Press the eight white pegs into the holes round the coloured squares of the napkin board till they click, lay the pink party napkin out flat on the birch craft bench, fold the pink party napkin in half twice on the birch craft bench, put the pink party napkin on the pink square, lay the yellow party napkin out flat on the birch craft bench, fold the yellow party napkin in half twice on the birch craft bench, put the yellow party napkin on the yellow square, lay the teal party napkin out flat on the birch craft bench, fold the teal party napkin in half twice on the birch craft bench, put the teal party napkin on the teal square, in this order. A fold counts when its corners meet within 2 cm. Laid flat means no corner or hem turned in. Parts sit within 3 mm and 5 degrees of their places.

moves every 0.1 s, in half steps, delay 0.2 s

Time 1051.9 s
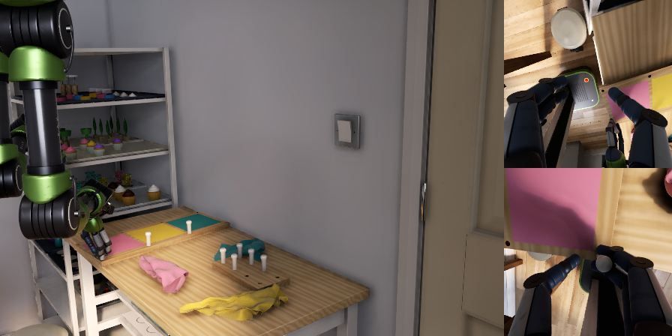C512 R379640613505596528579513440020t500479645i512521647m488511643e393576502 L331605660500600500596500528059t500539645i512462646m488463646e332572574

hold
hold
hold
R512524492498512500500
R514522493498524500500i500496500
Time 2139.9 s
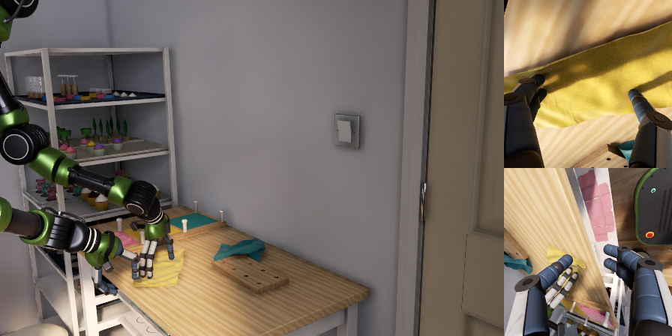C512 R414636549526590535415539464045t500468646i512531646m488531646e368544454 L428646600500600500538500592122t500570645i512430646m488431646e344551588

L492504498500522500500
L492504498500522500500i500502501
L492504498502522500500
L494504499502520500500
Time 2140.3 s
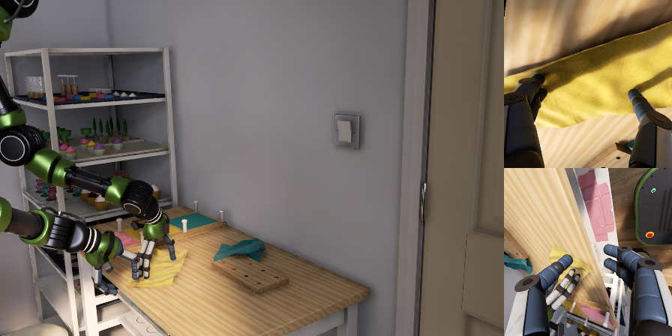C512 R414636549526590535415539464045t500468646i512531646m488531646e368544454 L427646600500600500548500588122t500570645i512430647m488431647e341552588

L494504501502520500500
L494504501500520500500i500502500
L494504501500522500500
L494504501500522498500
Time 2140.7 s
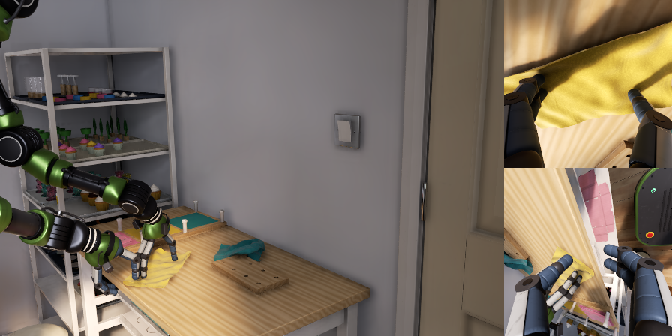C512 R414636549526590535415539464045t500468646i512531646m488531646e368544454 L427646600499600500558500581122t500570645i512430647m488431647e339553588

L494504501500522498500i500502500
L494504501500520500500m500501500
L496504501502520500500
L496504501502520500500
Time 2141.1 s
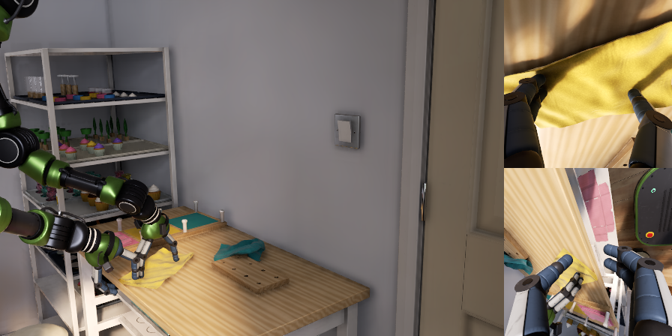C512 R414636549526590535415539464045t500468646i512531646m488531646e368544454 L427646599500600500567500574121t500570645i512432646m488431647e337554588

L496502501502522500500i500500501
L496504501500522500500
L496504501500522500500
L496504501500520500500
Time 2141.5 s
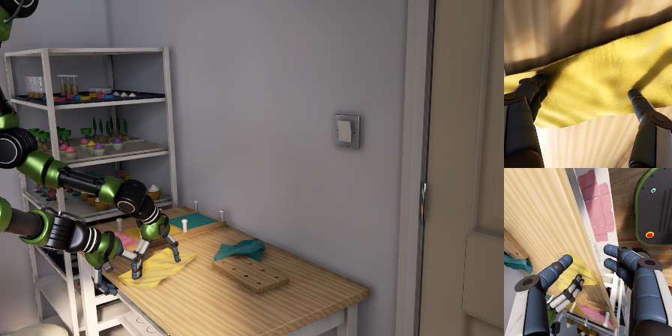C512 R414636549526590535415539464045t500468646i512531646m488531646e368544454 L426646599500600501575500566121t500570645i512432647m488431647e335554589

L494504501500520500500
L494504501500520500500
L494504501500522500500
L496504501500522500500
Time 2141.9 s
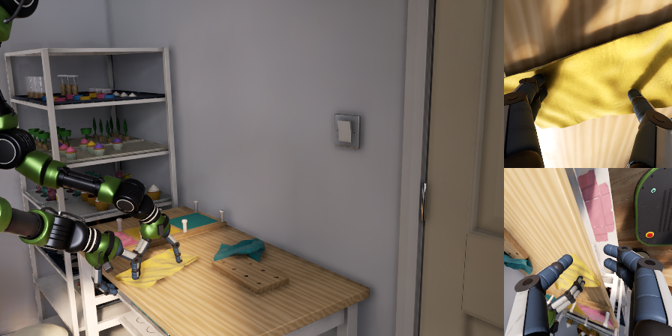C512 R414636549526590535415539464045t500468646i512531646m488531646e368544454 L426646599500600500582500557122t500570645i512431647m488431647e334554589

L496504501500520500500
L496504501500520500500i500502500
L496502501500520500500m500499500
L496504501500522500500m500499500
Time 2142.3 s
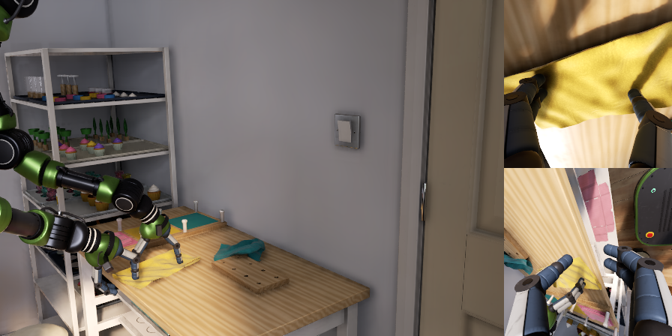C512 R414636549526590535415539464045t500468646i512531646m488531646e368544454 L426646599500600500588500547122t500570645i512431647m488431647e332555589

L496504501500522500500i500501500m500499500
L496504501500522500500m500501500
L496504501500520500500m500501500
L496504501500518500500
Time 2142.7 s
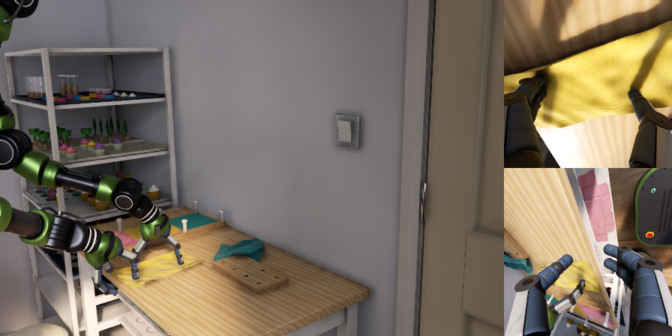C512 R414636549526590535415539464045t500468646i512531646m488531646e368544454 L426646600500600501593500536122t500570645i512432647m488430647e331555590

L496504501500516500500
hold
Lt500500501
Li500500501
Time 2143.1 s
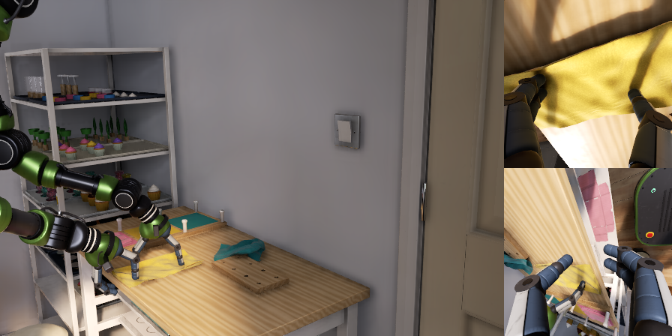C512 R414636549526590535415539464045t500468646i512531646m488531646e368544454 L426646600500600501596500527121t500570645i512431646m488431646e331555590

hold
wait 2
L498496500m500502501
L496492499t500494502i500505502m500506502
L496484499t500489503i500508502m500510503
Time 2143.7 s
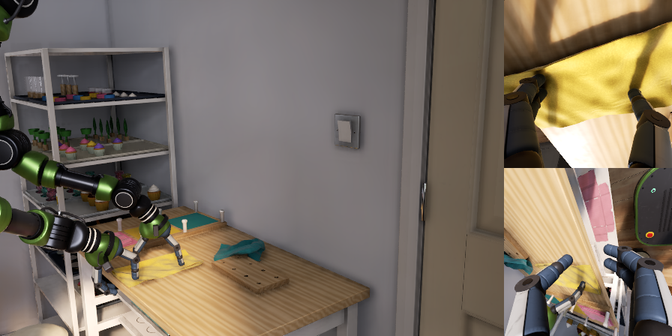C512 R414636549526590535415539464045t500468646i512531646m488531646e368544454 L426646600500600501597500525122t500570646i512431647m488431646e331555590

L496476499t500487503i500510502m500511502
L498472500
L498472500t500509497i500493498m500492498
L498476500
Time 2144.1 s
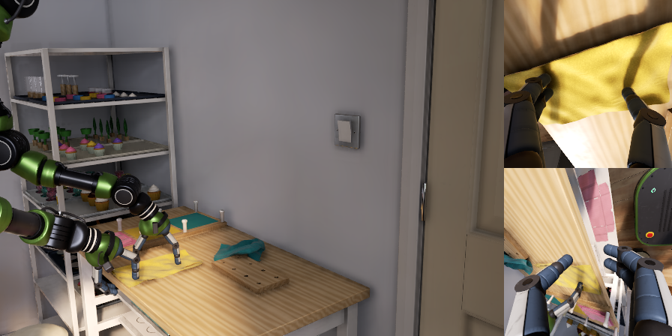C512 R414636549526590535415539464045t500468646i512531646m488531646e368544454 L426643600500600501597500525102t500559649i512439649m488441649e329555590

L498482500
hold
hold
hold
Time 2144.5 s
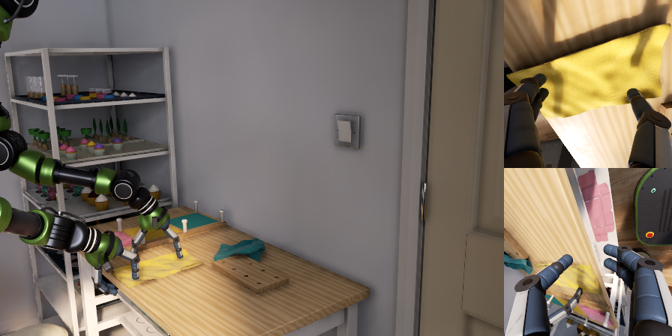C512 R414636549526590535415539464045t500468646i512531646m488531646e368544454 L426640600500600501597500525120t500569646i512432647m488432647e328556590

hold
R498498502 L496498499500500498500t500493500i500507500m500507500
R497494504 L490496498499496496500t500489500i500511500m500511500
R496492507 L486496499497492495500t500489499i500511499m500511499
R498492510 L484496499497490495500t500490499i500510499m500510499
R498494512502498502500 L484496499495490495500t500489500i500511500m500511500
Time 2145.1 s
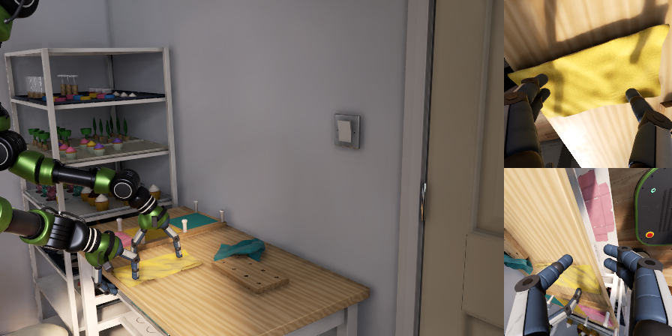C512 R414636549526590535415539464045t500468646i512531646m488531646e368544454 L426639599500600500597499526110t500564646i512437647m488438647e327556590

R497496514 L484496497497490493500t500488500i500512500m500512500
R497496514501496504500 L484496497497490493500t500488500i500512500m500512500
R497496516501496504500 L482496497497490493500t500488500i500512500m500512500
R499496514 L482496497495492493500t500488500i500512500m500512500
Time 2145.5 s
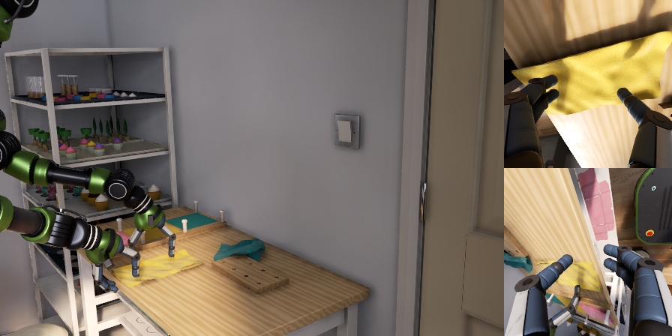C512 R414635551525590536415538464045t500468646i512531646m488531646e368544455 L423639599504600498595497531083t500551646i512450647m488451647e323556590

R499498516502496502500 L484496497495492493500t500488500i500512500m500511500
R499498514502496502500 L484498497495490495500t500493499i500506499m500506499
R499500514 L484498497497490495500t500499500i500501500m500501500
R499500514502498502500 L484496497497490495500t500493499i500505499m500505499
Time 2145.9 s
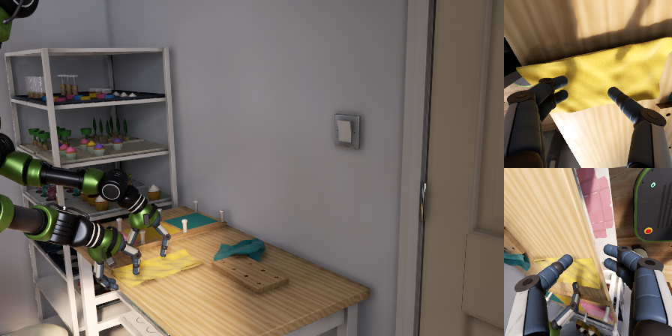C512 R414634554522590537415537462045t500468646i512531646m488531646e367545456 L421638598508600496593494536055t500537646i512464647m488464647e318557589

R499500516502498502500 L484496497497492493500t500482496i500514498m500514498
R497500514501498504500 L484496497497492493500t500498500i500501500m500501500
R497500514501496504500 L484498497497490493500t500504501i500498501m500498501
R497500514 L484498497495490495500
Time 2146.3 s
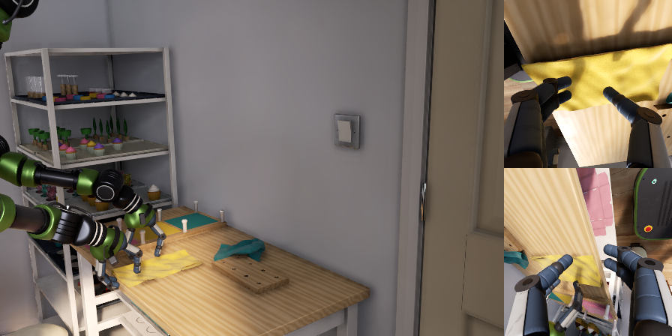C512 R414635556521590538415536461045t500468646i512531646m488531646e367545458 L419638598511599495591492542040t500528644i512471646m488471646e315557589

R497500514 L484498499495490495500
R497502514502498502500 L486496499495490495500
R497504514 L484496497497490493500
R495504513 L484496497497490493500
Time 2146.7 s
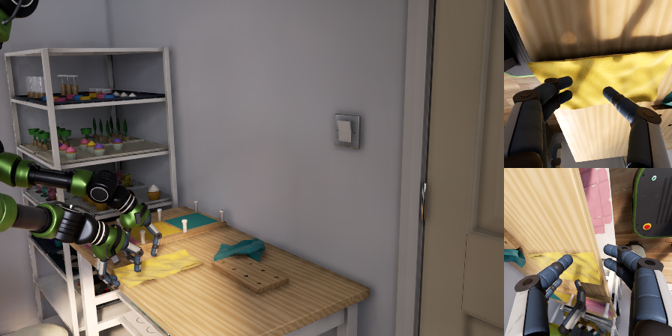C512 R413635559518590539415534460045t500468646i512531646m488531646e366546459 L416637597515599493588490547045t500531645i512469647m488469647e311557589

R495504513500498500500 L484498497497490493500
R495504513 L484498497497490495500
R495504513500498500500 L484498497497492495500
R495504515 L486496497495492495500
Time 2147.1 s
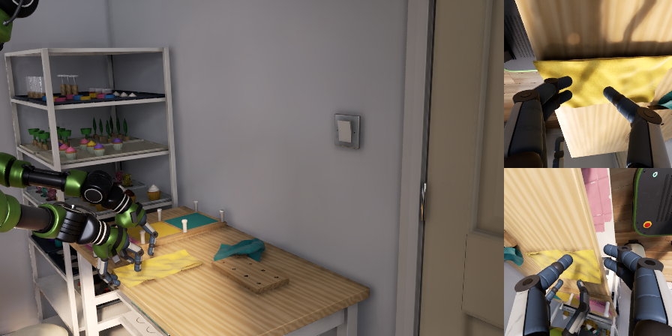C512 R413635561517590539415534460045t500468646i512531646m488531646e367547461 L414637597519598492584488552045t500532645i512469647m488469647e307557589

R495504515500498500500 L486498497495490493500
R495504513 L484498497495490493500
R496504511 L484498497497490493500
R496506511500498502500 L486498497497490495500
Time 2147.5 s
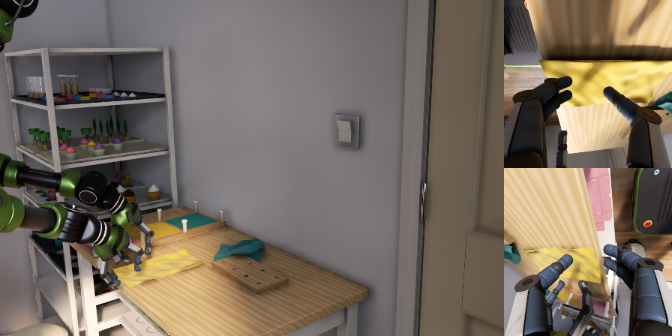C512 R412636564517590540415534459045t500468646i512531646m488531646e369548462 L412637597522597491581487557045t500532645i512469647m488469647e304556589

R497506514 L484500497497490495500
R497504514 L484502497497492493500
R497504514 L485502495497492493500
R495504513 L487502495497492493500
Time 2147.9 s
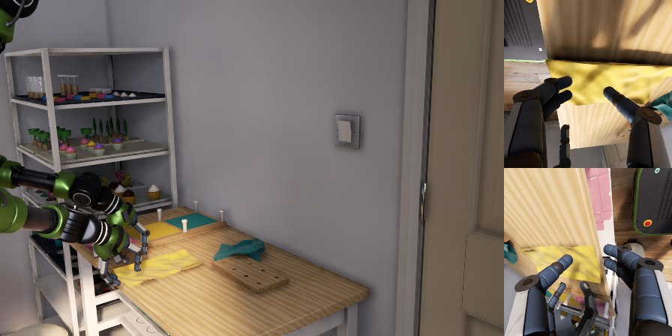C512 R412637566516591539416533458045t500468646i512531646m488531646e370549464 L410636596526596491577485562045t500532645i512469647m488469647e301556589

R496504511500498500500 L487504495499492496500
R496504509 L487504493501496494500
R498504510 L487504493503498495500
R498504510 L485506491503498495500
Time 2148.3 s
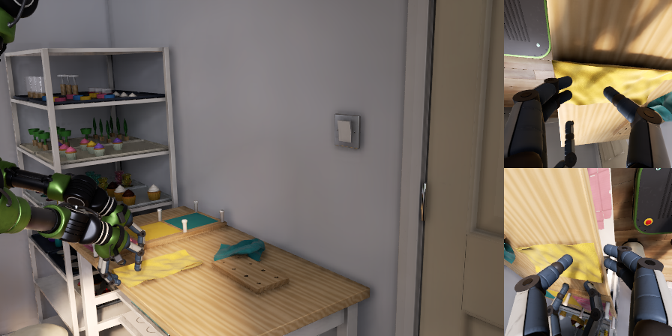C512 R411638568515591540416533458045t500468646i512531646m488531646e371550466 L408637595530595491574484566045t500532645i512469647m488469647e298556589

R498502510 L485506493503498495500
R496502509 L485506493503498495500
R496504507500498502500 L487504493503498495500
R496504507 L487506491503498495500
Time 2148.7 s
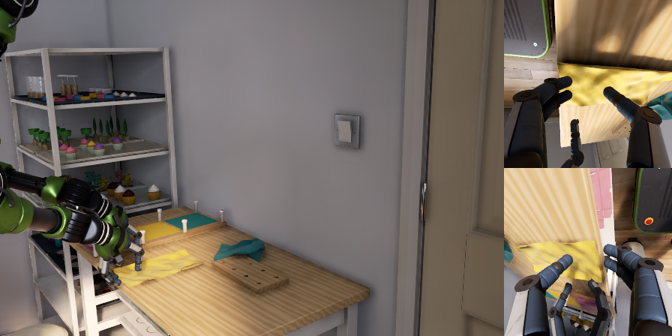C512 R411639570515591540416533457045t500468646i512531646m488531646e372550467 L406638594533594493572480566045t500532645i512469647m488469647e295555590

R496504507 L487506491503498496500
R496502507 L487506491505498497500
R496502509 L487506491505498497500
R496502509 L488506489503500495500
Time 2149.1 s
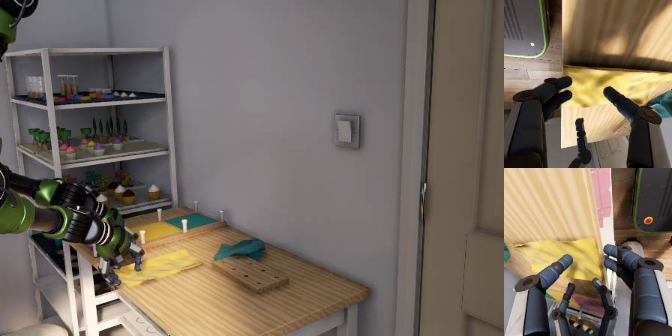C512 R411640571514591540416532456045t500468646i512531646m488531646e372551469 L404639593535593495571477567045t500532645i512469647m488469647e293555591

R496502509 L488508489503500495500
R496504507500498500500 L489506492503498495500
R496504507 L489506492503498495500
R496504507 L489506492503498495500
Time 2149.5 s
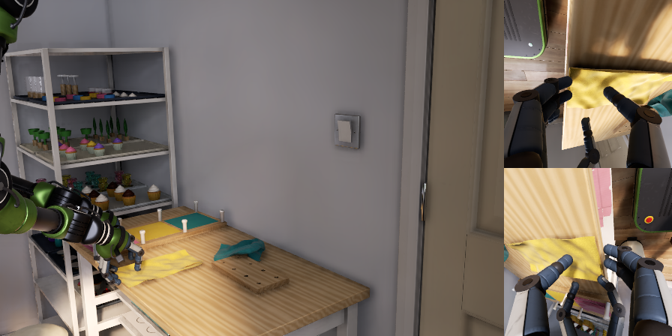C512 R410640572514591540416532456045t500468646i512531646m488531646e373551470 L402640592538593497570474567045t500532645i512469647m488469647e292554592

R496502507 L488508489
R498502508 L487508491503498496500
R498502508 L489506492503498496500
L493504495503500496500
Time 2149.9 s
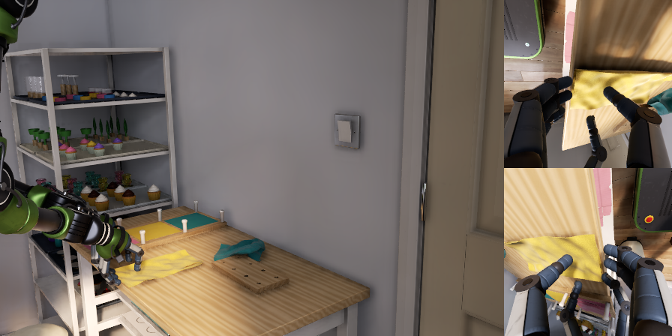C512 R410641574514591540416532456045t500468646i512531646m488531646e373552471 L400641590540591499568470567045t500532645i512469647m488469647e291554593

hold
L496500499
hold
hold
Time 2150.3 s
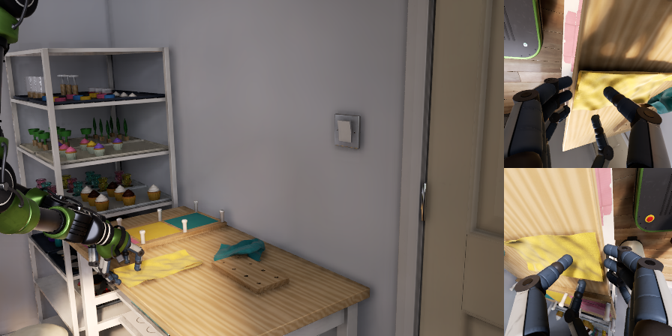C512 R410641575514591540416532456045t500468646i512531646m488531646e374552472 L399642589542591501567468567045t500532645i512469647m488469647e291554594

hold
R500504500 L500502500
R500508498500498500500 L502506500
R500512498 L502510500
R500514498 L502510500
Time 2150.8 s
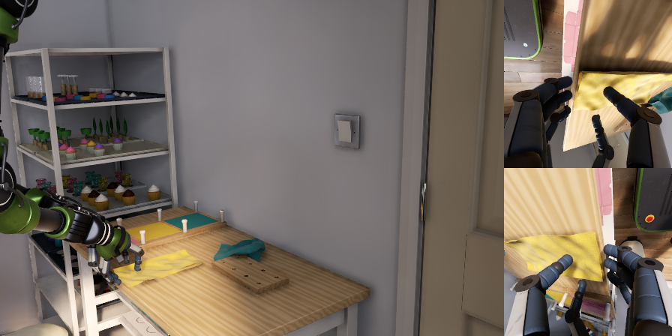C512 R410641575514591540416532456045t500468646i512531646m488531646e374552472 L399642589542591501567468567045t500532645i512469647m488469647e291554594

R500514500500500502500 L502510500
R500514500 L502512500500498500500
R500514500 L502512500
R500514500 L502512498
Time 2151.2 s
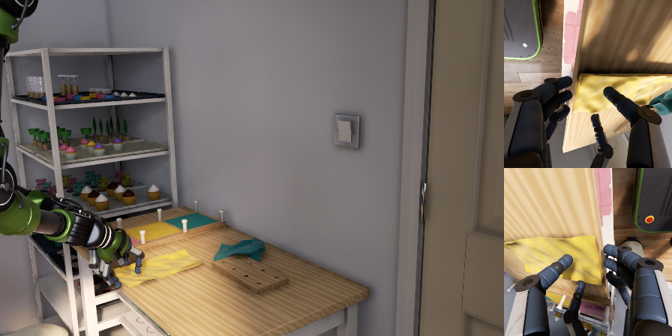C512 R410643575513591540417532455045t500468646i512531646m488531646e374552473 L399644589542591501567468567045t500532645i512469647m488469647e292554594

R500514502 L502512498
R500514500 L500514500
R500514500 L500514500
R498514500 L500514500
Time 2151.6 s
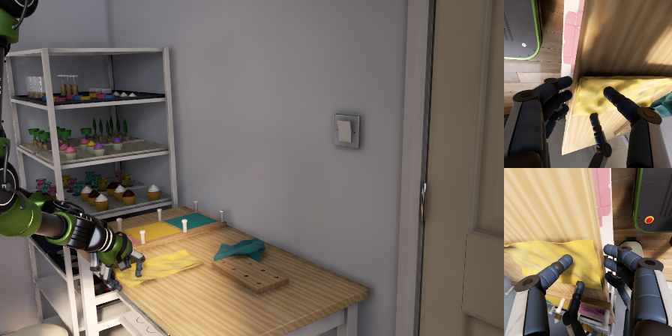C512 R410646575512591540416531455045t500468646i512531646m488531646e374553475 L400646589542591501567468567045t500532645i512469647m488469647e293555594

R498512500 L498512500
hold
hold
Rt500499500
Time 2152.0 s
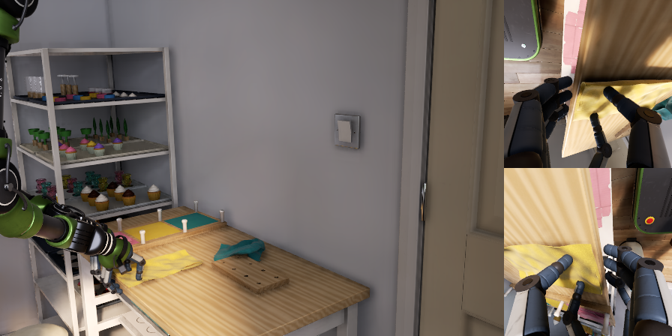C512 R410648575512591540416531455045t500468646i512531646m488531646e374553476 L400648590542591501567468567045t500532645i512469647m488469647e295555593

hold
L500500500
hold
hold
R500502500
L502502500
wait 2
Lt500501500
R502502500
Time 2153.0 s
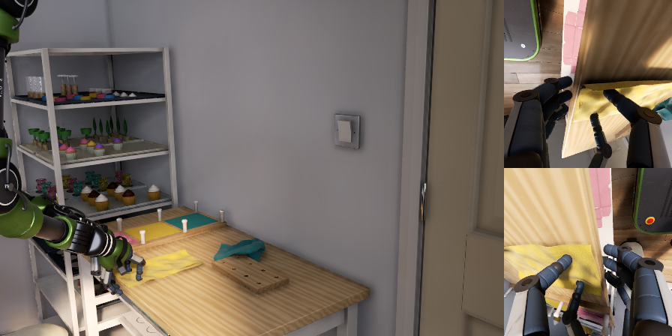C512 R410649575513591540416531455046t500468646i512531646m488531646e374553476 L400649590542591501567468567045t500532645i512469647m488469647e295555593

hold
Rt500501499
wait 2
Lt500501501
R498502500 L500502498
Rt500500501
hold
Rt500501501 L500502500
Lt500499500
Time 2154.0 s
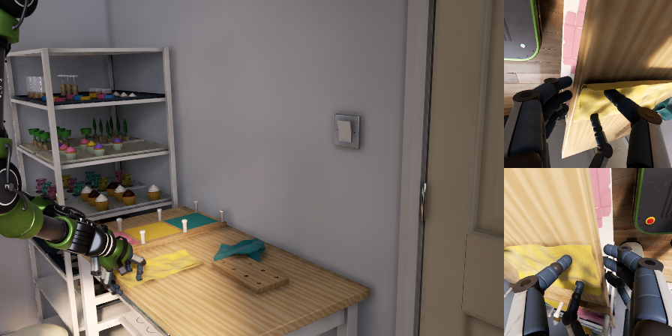C512 R410649575513591540416531455046t500467645i512531646m488531646e374553476 L400649589542591501567468567047t500533646i512469647m488469647e295555593

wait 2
Rt500506500i500495500m500495500 Lt500494500i500505500m500505500
R498502498502500500500t500505500 L498502500500500500500
R498502498502500498500t500505500 L496502497500500498500i500505500m500505500
R497504495503500496500t500506500i500496500m500496500 L495502497501500496500t500494499i500504500m500504500
R495502495503502496500m500497500 L493502496503498496500t500493499i500503500m500500499
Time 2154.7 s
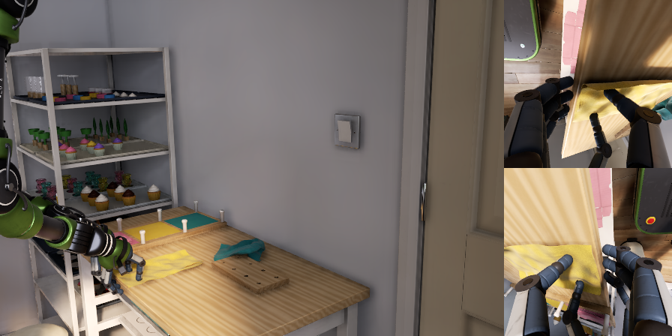C512 R410649575513591540417532455042t500469646i512528646m488528646e374553476 L400649590542591502567468567043t500532646i512472647m488472647e295555593

R493502493503502496500t500508498i500495499m500495499 L493502496503498496500t500487497i500508498m500508498
R493502495503502496500t500519493i500487496m500487496 L493502496503498496500t500476491i500517494m500518494
R495502495503502496500t500526490i500481494m500481494 Lt500470486i500523491m500524492
Rt500518493i500487496m500487496 L494504499500500498500t500479492i500516495m500517495
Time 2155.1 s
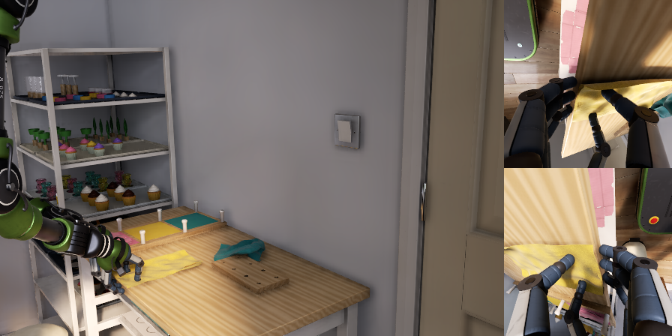C512 R409649575515589542417535456035t500472646i512524646m488524646e375553475 L399649589545589503565465567034t500527646i512477646m488475646e295555594

R498504498500500498500t500505499i500495499m500494499 Lt500494499i500509498m500510498
Rt500496504i500500501m500499501 Lt500507506i500503501m500504500
Rt500492505i500502502m500502502 Lt500511507i500499502m500500502
hold
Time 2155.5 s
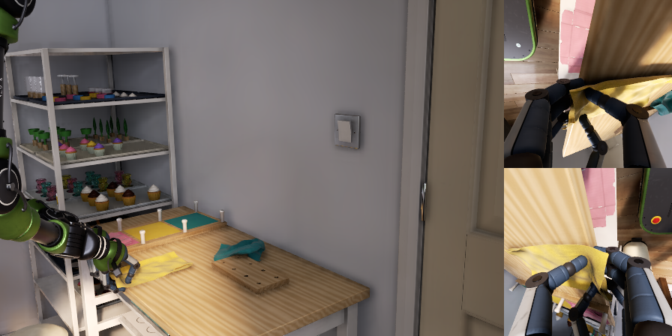C512 R408648574518588543417537458006t500490639i512513643m488514644e376553475 L398648588546589504565463567002t500505637i512487643m488486644e294555595

Lt500509505
Rt500495503i500501501 Lm500501500
Rt500495503m500501501 Lt500506503i500500501m500501500
Lt500506503
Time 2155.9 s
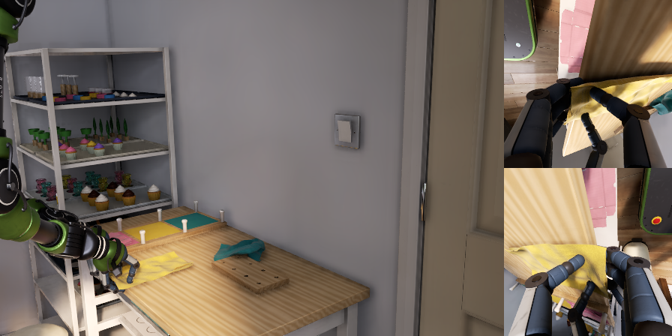C512 R408648573518588543418538457013t500486642i512516646m488516645e376553474 L398648588546589504565463567010t500512642i512485646m488484646e294555595

R504506503t500495502i500501500 L504504503t500506503i500499500m500499500
R502504502t500495502i500503500m500502500 L502502502t500507503i500497500m500498500
R500500500t500494502i500504500m500503500 L500498502t500507502i500496500m500496500
R498496498m500503500 L498494500500500500500t500506502
R496492497502502498500t500495502 L496490497503498496500t500504501i500497500
R494486499505502495500 L495488495505496493500
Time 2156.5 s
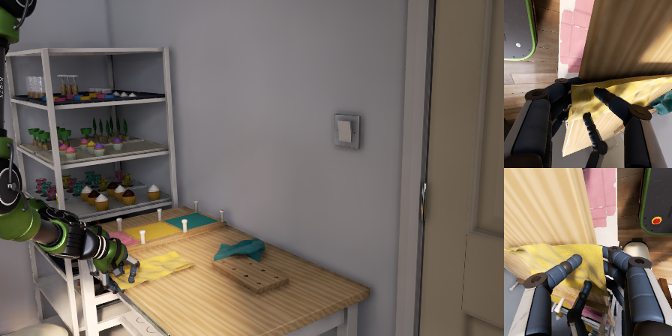C512 R408648574518588543418537457019t500482644i512518646m488518646e376553474 L398648588546589504565463567019t500518644i512482646m488482646e294555595

R495484497506504491500t500499500 L495490495508496491500i500499500
R495486497506504491500 L495490497508496491500
R496488497505504493500 L496492497506496491500
R498490498505502493500 L498494500505498493500
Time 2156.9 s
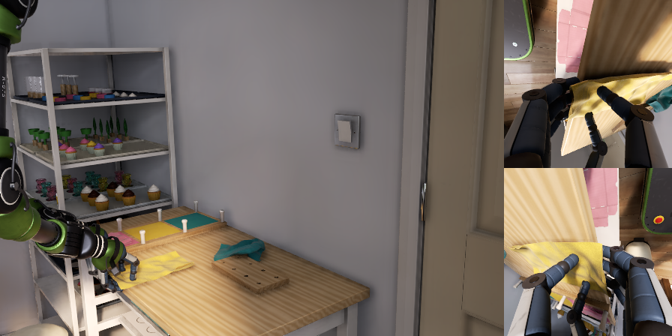C512 R408646573520587544418540459026t500477646i512520646m488520646e377553473 L398646588549587507563460567025t500522645i512480646m488480646e293555596

hold
L500498500
hold
hold
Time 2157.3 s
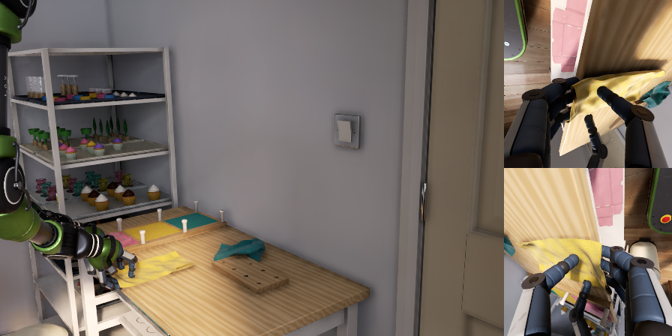C512 R408645573525585547419544462025t500478645i512520646m488520646e379552472 L397645588552585511560455566025t500522645i512480646m488480646e294555597

R498498500 L498498498
R500496498 L498496498
hold
R502498498 L498496500
L498496500
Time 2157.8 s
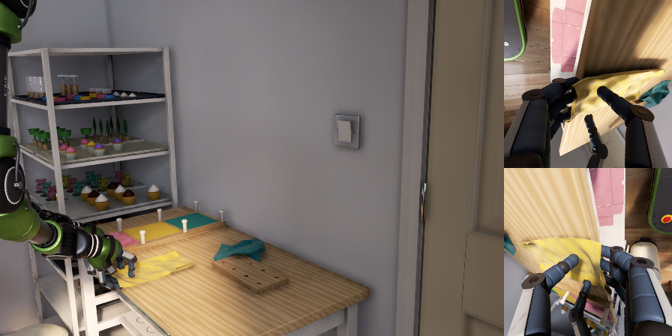C512 R408644573525585547419545462025t500478645i512520646m488520646e379552472 L397645588552585511560455566025t500522645i512480646m488480646e294555597

R500498500
hold
hold
hold
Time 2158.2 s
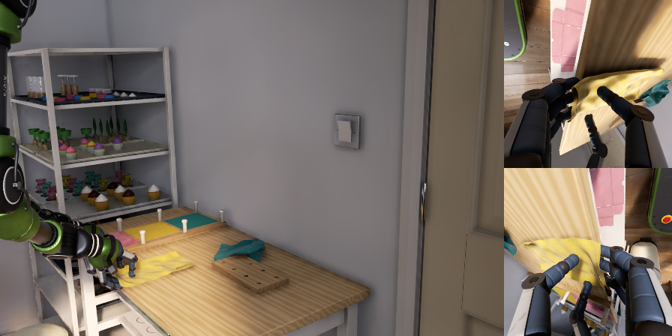C512 R408644573525585547419545462025t500478645i512520646m488520646e378552472 L397644588552585511560455566025t500522645i512480646m488480646e293554597

Rt500504500i500496500m500495500 Lt500495500i500504500m500504500
hold
Rt500504500 Lt500495500i500504500
Rt500504500i500496500m500495500 Lt500495500i500504500m500504500
Rt500504500i500496500m500495500 Lt500495500i500504500m500504500
Rt500504500m500495500 Lt500495500i500504500
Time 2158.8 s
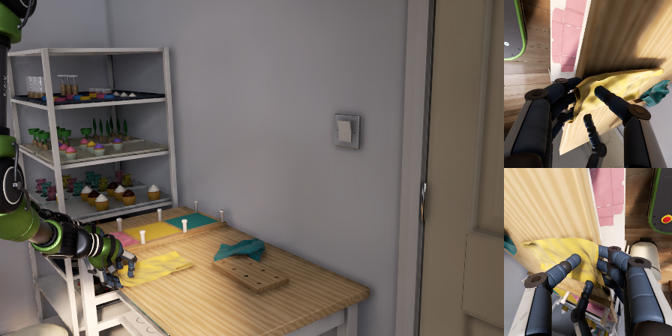C512 R408644573525585547419545462018t500482645i512517646m488516646e378552471 L397644588552585511560455566018t500518645i512483646m488483646e293554597

Rt500504500i500496500m500495500 Lt500495500i500505500m500504500
Rt500504500i500496500m500495500 Lt500495500i500505500m500504500
Rt500504500i500496500m500495500 Lt500495500i500505500m500504500
Rt500505500i500496500m500495500 Lt500495500i500505500m500504500
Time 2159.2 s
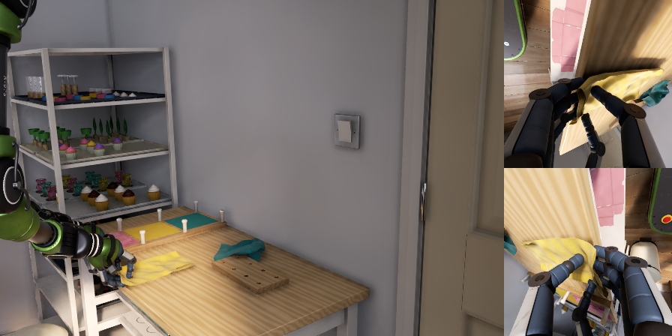C512 R408644573525585547419545462009t500486645i512513646m488511647e378552471 L397644588552585511560455566008t500512645i512487646m488487646e293554597

Rt500505500i500496500m500495500 Lt500495500i500505500m500504500
Rt500505500i500496500m500495500 Lt500495500i500505500m500504500
Rt500505500i500495500m500494499 Lt500494500i500505500m500505500
Rt500506499i500495500m500494499 Li500506499m500506500
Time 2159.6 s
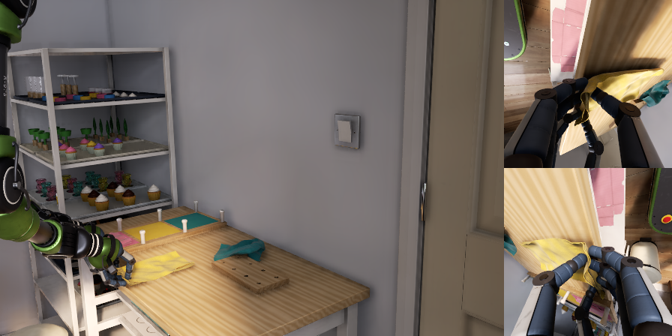C512 R408644573525585547419545462000t500490646i512509646m488506647e378552471 L397644588552585511560455566000t500507646i512492647m488491646e293554597

Rt500502499i500494500 Lt500498499i500507499
Ri500493499m500496498 Lm500508499
Rt500506497i500496498m500494497 Lt500493497i500505498m500505498
Rt500510496i500495497m500492496 Lt500488495i500507496m500506496
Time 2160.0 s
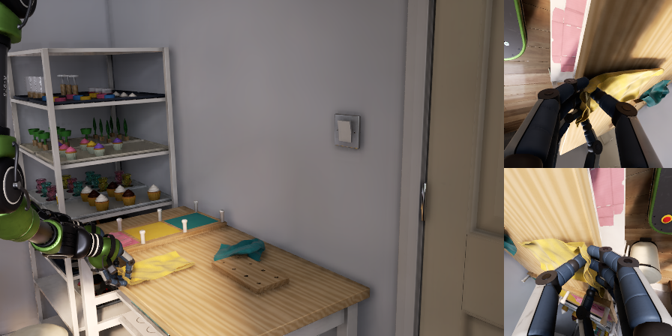C512 R408644573525585547419545462000t500491647i512507648m488506649e378552471 L397644588552585511560455566000t500507648i512493648m488492648e293554597

Rt500514495i500493496m500490496 Lt500485493i500509495m500508495
Rt500514494m500489495 Lt500485493
hold
hold
